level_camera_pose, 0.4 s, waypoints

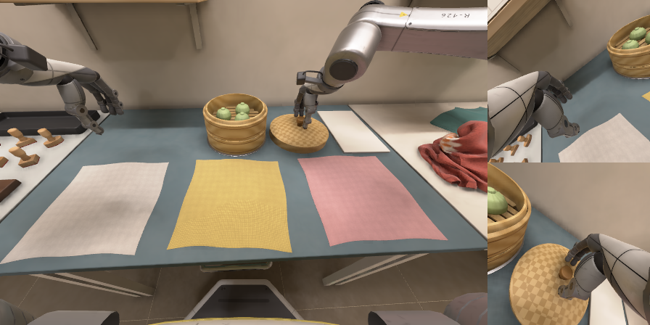R 193 288 481, 0 100 0, 0 0 100, 54, tips 13 16 134, 25 86 135, 7 86 136, -11 43 71. L -318 201 337, 0 99 10, 0 10 -99, 55, tips 13 -15 134, 24 -86 136, 7 -86 135, -11 -87 131. Base. Head 0 46. Camera 1155, 0 72 69, 100 0 0
R548572370500600500500500600054t500500500i500500500m500500500r500500500 L421550334500599510500510401055t500500500i500500500m500500500r500500500 B500500500 E500500

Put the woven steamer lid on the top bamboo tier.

R548574370500600500500500600053t500501500m500499500r500500499 Lt500501500r500501500
